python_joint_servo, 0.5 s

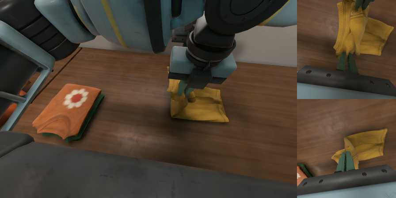R joints 143 18 -90 80 108 -99 63, 557 -71 889, -9 0 -100, 0 -100 0, 3. L joints 138 2 -79 98 98 -100 97, 425 -66 887, 8 0 -100, -1 -100 0, 8. Torso joints 231. Base. Head 8 57. Camera 237 10 1116, 54 7 -84, 14 -99 0
right.servo_j([2.489, 0.316, -1.575, 1.390, 1.885, -1.735, 1.104])
right.gripper.move(0.003)
left.servo_j([2.415, 0.042, -1.373, 1.719, 1.707, -1.750, 1.686])
left.gripper.move(0.008)
torso.move(0.231)
base.move(0.000, 0.000, 0.000)
head.move(0.138, 0.993)

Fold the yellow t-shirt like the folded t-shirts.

right.servo_j([2.483, 0.237, -1.568, 1.309, 1.876, -1.738, 1.103])
right.gripper.move(0.000)
left.servo_j([2.403, 0.116, -1.364, 1.773, 1.709, -1.760, 1.668])
left.gripper.move(0.007)
base.move(-0.006, -0.023, 0.000)
head.move(0.135, 0.993)
